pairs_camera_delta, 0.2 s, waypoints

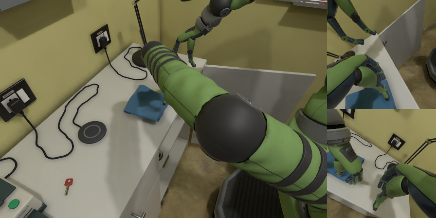R 99 -194 836, 7 72 69, -91 -24 34, 40, tips 15 14 147, 23 68 144, 6 68 144. L 16 -44 818, -5 78 62, -37 56 -74, 35, tips 14 -15 146, 23 -65 144, 6 -66 144. Camera 1379, 0 -70 -72

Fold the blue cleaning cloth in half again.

R: position x=+0 y=+0 z=+0 grip=-1 thumb thumb_x=+0 thumb_y=+0 thumb_z=+0 index index_x=+0 index_y=+0 index_z=+0 middle middle_x=+0 middle_y=+0 middle_z=+0 | L: position x=+0 y=+0 z=+0 rotation rx=+0.1 ry=+0.0 rz=-0.1 grip=-9 thumb thumb_x=+0 thumb_y=-5 thumb_z=+0 index index_x=+0 index_y=+5 index_z=+0 middle middle_x=+0 middle_y=+5 middle_z=+0
